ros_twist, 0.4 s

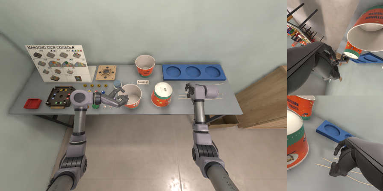R 620 -324 891, -2 14 -99, 99 -10 -4, 12, tips 16 28 109, 22 65 110, 5 44 75, -11 40 66, -27 38 60. L 519 96 1074, 67 -74 -3, 60 52 61, 8, tips 15 -31 109, 22 -64 110, 5 -44 74, -11 -41 66, -27 -37 59. Base. Head 0 62. Camera 224 0 1596, 47 0 -88, 0 -100 0

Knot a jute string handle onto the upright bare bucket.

right_twist: {linear: {x: 0.000, y: 0.011, z: -0.118}, angular: {x: -0.26, y: -0.02, z: -0.39}}
right_gripper: {position: 0.012}
right_thumb: {thumb_x: 0.000, thumb_y: -0.012, thumb_z: 0.000}
right_index: {index_x: -0.002, index_y: -0.008, index_z: 0.000}
right_middle: {middle_x: 0.000, middle_y: 0.000, middle_z: -0.002}
right_ring: {ring_x: -0.001, ring_y: 0.001, ring_z: -0.004}
right_little: {little_x: 0.000, little_y: -0.001, little_z: -0.001}
left_twist: {linear: {x: 0.000, y: 0.000, z: 0.000}, angular: {x: 0.00, y: 0.00, z: 0.00}}
left_gripper: {position: 0.009}
left_thumb: {thumb_x: 0.000, thumb_y: 0.011, thumb_z: 0.000}
left_index: {index_x: 0.000, index_y: 0.000, index_z: 0.000}
left_middle: {middle_x: 0.000, middle_y: 0.001, middle_z: -0.001}
left_ring: {ring_x: 0.000, ring_y: 0.003, ring_z: 0.000}
left_little: {little_x: 0.000, little_y: -0.002, little_z: -0.001}
cmd_vel: {linear: {x: 0.000, y: 0.000}, angular: {z: 0.000}}
head: {pan: 0.00, tilt: 0.00}
